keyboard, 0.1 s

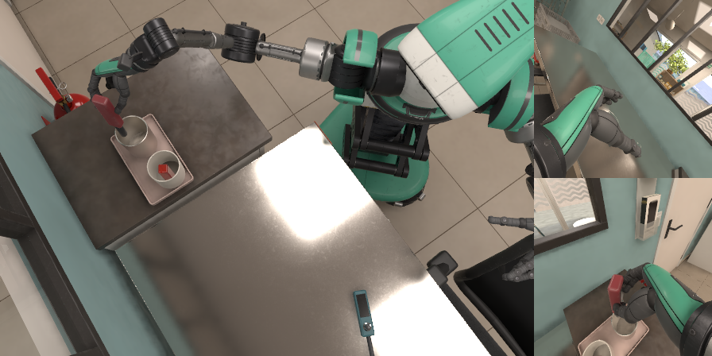R -373 924 421, -25 77 -58, -92 -1 39, 29, tips 15 25 124, 23 70 126, 6 68 125, -10 43 56, -22 42 51. L 480 913 93, -97 18 -17, -18 -2 98, 96, tips 15 12 123, 21 -106 124, 4 -106 125, -13 -107 122, -28 -104 102. Camera 1194, -1 97 26, 100 1 0

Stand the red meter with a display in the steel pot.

R> d1 f6 x15
